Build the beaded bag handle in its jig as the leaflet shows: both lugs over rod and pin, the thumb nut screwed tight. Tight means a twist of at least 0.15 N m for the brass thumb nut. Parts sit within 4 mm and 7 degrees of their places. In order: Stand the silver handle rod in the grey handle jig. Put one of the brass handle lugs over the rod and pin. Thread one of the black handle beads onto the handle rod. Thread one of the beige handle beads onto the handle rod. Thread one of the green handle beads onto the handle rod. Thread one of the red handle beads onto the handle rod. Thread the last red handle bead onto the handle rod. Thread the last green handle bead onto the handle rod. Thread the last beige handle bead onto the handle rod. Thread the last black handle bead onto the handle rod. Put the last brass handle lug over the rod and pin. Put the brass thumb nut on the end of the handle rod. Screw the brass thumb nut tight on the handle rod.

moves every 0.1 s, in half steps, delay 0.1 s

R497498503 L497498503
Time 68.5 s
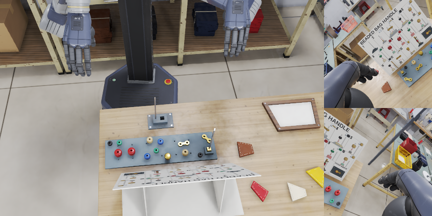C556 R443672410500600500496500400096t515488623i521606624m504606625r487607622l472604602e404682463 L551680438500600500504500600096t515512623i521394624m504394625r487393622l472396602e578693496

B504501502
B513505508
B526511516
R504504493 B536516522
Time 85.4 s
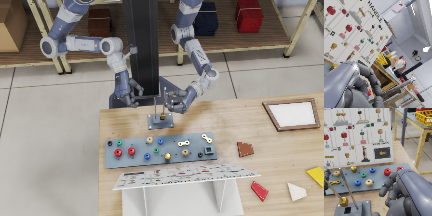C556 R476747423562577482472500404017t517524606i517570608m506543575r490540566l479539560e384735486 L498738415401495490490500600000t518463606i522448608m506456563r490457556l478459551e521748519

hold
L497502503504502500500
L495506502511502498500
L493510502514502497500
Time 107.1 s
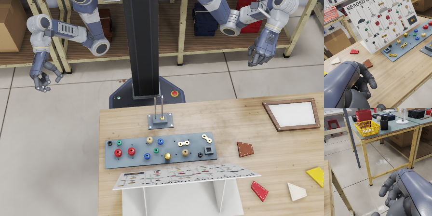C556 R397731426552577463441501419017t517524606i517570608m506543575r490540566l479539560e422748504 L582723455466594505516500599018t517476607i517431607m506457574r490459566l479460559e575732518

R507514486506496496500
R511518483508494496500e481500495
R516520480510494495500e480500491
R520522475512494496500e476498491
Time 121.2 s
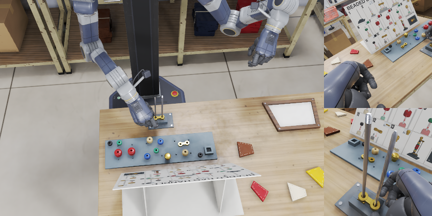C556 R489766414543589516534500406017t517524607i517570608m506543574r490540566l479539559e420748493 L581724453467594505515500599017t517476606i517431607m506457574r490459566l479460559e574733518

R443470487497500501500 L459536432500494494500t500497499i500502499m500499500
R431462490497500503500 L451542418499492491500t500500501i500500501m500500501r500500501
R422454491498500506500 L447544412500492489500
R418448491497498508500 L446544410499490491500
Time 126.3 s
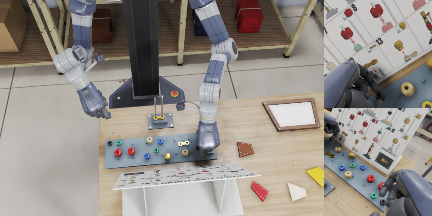C556 R447740407533594512535499407017t517524607i517570608m506543574r490540566l479539559e412745481 L531760381491600499490500599005t518468607i518440608m507457567r490460559l479459554e562732477

L447430557
L444428560m500499499r499499499l500499499
L445430563501502498500
L444430565
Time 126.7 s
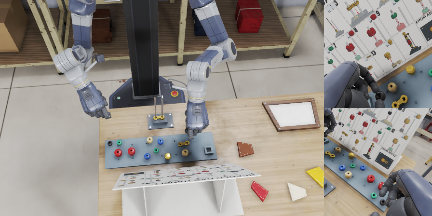C556 R447740407533594512535499407017t517524607i517570608m506543574r490540566l479539559e411745481 L520745393492600499490501600005t518468607i518440608m507456565r490458558l478459552e560733476

L442430566e495482468
L442428564502500501500e494476457
L445430563e486472450
L450442556
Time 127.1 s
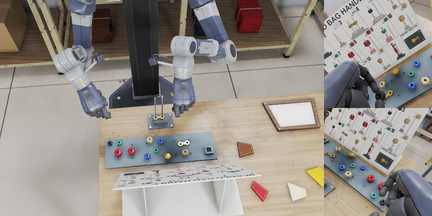C556 R447740407533594512535499407017t517524607i517570608m506543574r490540566l479539559e412745481 L508730407492600499490501600005t518468607i518440608m507456565r490458558l478458552e559729469

L457458548
L465484538
L472504530
L483508517
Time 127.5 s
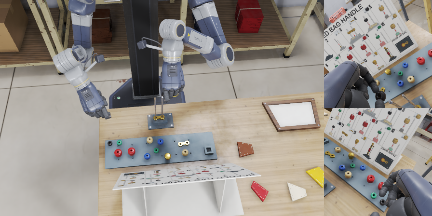C556 R447740407533594512535499407017t517524607i517570608m506543574r490540566l479539559e412745481 L500726415492600499490500600005t518468607i518440608m507456565r490458558l478458552e554727464

hold
L499500502
L501500503
hold
L504504501
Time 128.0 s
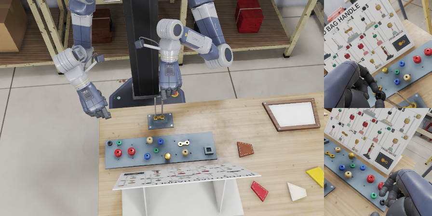C556 R447740407533594512535499407017t517524607i517570608m506543574r490540566l479539559e412745481 L499726416492600499490500600005t518468607i518440608m507456565r490458558l478458552e554728464

L507508498
L505510498
L502512501
L499514502
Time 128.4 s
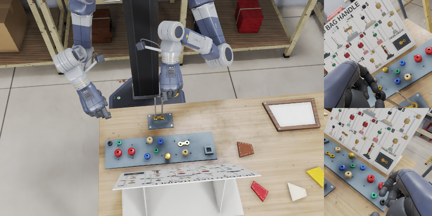C556 R447740407533594512535499407017t517524607i517570608m506543574r490540566l479539559e412745481 L500729415492600500491500600005t518468607i518440608m507456565r490458558l478458552e555729467

L499518502499500502500
L501530503498500510500
L503542503498500518500
L505554504497500526500e498550597
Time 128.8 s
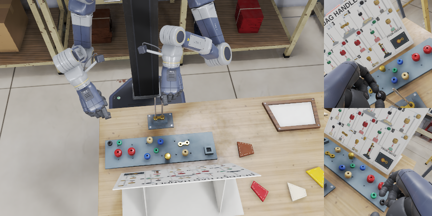C556 R447740407533594512535499407017t517524607i517570608m506543574r490540566l479539559e412745481 L500735415485599499491500600005t518468607i518440608m507456565r490458558l478458552e555735476

L508562503497500531500
L507566505497500531500
L503568503497500526500
L498574499496500516500
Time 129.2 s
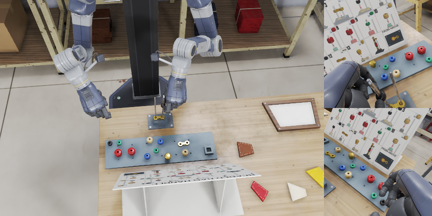C556 R447740407533594512535499407017t517524607i517570608m506543574r490540566l479539559e412745481 L500749416463593497491500600005t518468607i518441608m507456565r490458558l478458552e546746501

L498576499
L497566501
L499548502i500503499
L499526502t500499500i500501500
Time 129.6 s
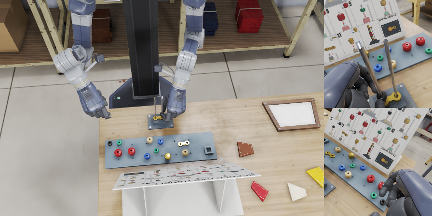C556 R447740407533594512535499406017t517524607i517570608m506543574r490540566l479539559e412745481 L499763415461592496491500600005t518468607i518441608m507456565r490458558l478458552e532748513

Lt500501500i500499500
Lt500503500i500498500
Lt500505501i499496500
Lt500505500i499495500
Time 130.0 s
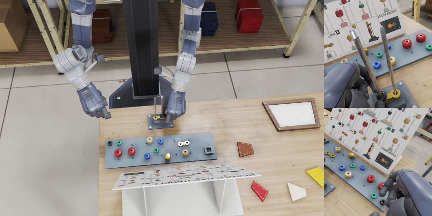C556 R447740407533594512535499407017t517524607i517570608m506543574r490540566l479539559e412745481 L499764415461592496491500600009t518471607i518439608m507456565r490458558l478458552e530748514

Lt499504500i499493500m500501504r500500503l500501501
Lt499502499m500500506r500500504l501503503
Lm500501507r500501503l500501503
Lm500500505r500500502l500501502
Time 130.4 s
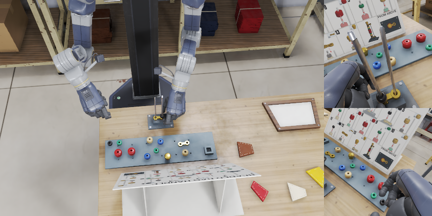C556 R447740407533594512535499407017t517524607i517570608m506543574r490540566l479539559e412745481 L499764415462592496491500600016t517475607i517432608m507456570r490459561l479461555e530748514

Lm500500504r500500502l500500502
Lr500500502
Lr500500502l501500502
Lr500500502
Lr500500502l500500502
R502500501t499499500i500501500 L506498502l500500502
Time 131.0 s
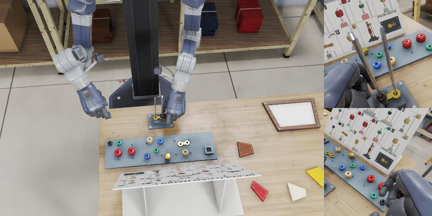C556 R447740407533594512535499407017t517524607i517570608m506543574r490540566l479539559e412745481 L499764415462592496491500600016t517475607i517432608m507456574r490459565l479461558e530748514

R517508494499492502500 L524490505501500503500r500501501
R536520483499482502500i500501500 L547480506r500501501
R552532474499472502500 L566468505500506500500
R560538469499466502500 L578458501499514497500
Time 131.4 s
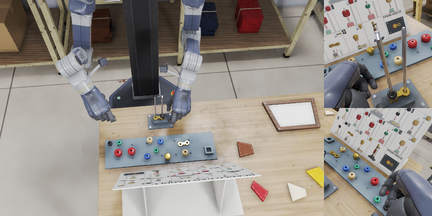C556 R454745404530594516547500412019t517523607i517571608m506543574r490540566l479539559e411744477 L508760416461592497492500600016t517475607i517432608m507456574r490460566l478461559e532748513

R567540467497464501500 L585448499500518496500e594490460
R569540468497464503500 L589442501500520496500e610480457
R569542468497464503500 L591442502501522496500
R569544468496464500500 L587444500501520496500
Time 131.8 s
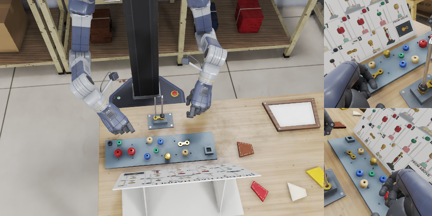C556 R469754397522595522569501428019t517523607i517571608m506543574r490540566l479539559e412740467 L527749416464593503507500600016t517475607i517432608m507456574r490460566l478461559e553745505

R569544468496464500500 L568452500499516497500
R565540468497466501500 L545466499501512498500
R550530474497472501500 L522482499
R535520481498482499500 L506494500500502500500
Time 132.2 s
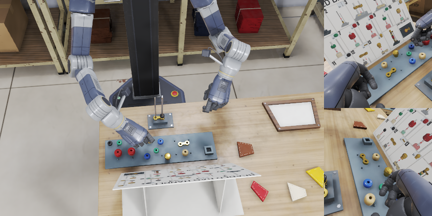C556 R482763390515595526585501447019t517523607i517571608m506543574r490540566l479539559e416733455 L539741415466594506516499599016t517475607i517432608m507456574r490460566l478461559e564739500

R518508492498492499500
hold
R497498501498500499500
hold
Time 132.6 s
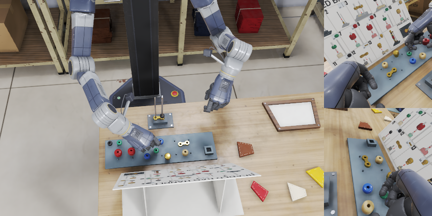C556 R484764389514596526587500451019t517523607i517571608m506543574r490540566l479539559e417732453 L539741416466594506516500599016t517475607i517432608m507456574r490460566l478461559e564739500

hold
hold
hold
R503504510492500504500
R505510515487498506500
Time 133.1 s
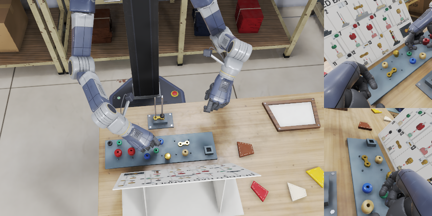C556 R484764389513596524587500451019t517523607i517571608m506543574r490540566l479539559e417733454 L539741415466594506516500599016t517475607i517432608m507456574r490460566l478461559e564739500

R508514514487498506500
R507516511490500505500
R504518508494500504500
R501518503
